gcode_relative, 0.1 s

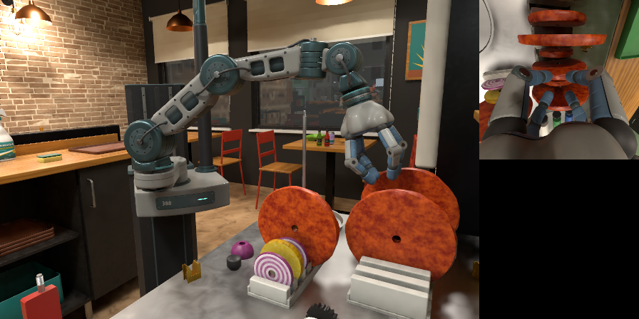R 576 415 215, 27 21 -94, 96 -14 25, 41, tips 0 -30 158, 30 0 157, 0 30 157, -30 0 157. Base. Camera 1122 -96 382, -93 31 -19, 32 95 -3

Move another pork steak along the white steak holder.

G91 G1 X3.2 Y2.3 Z-10.7 A0.0 B0.0 C0.0 S40.5
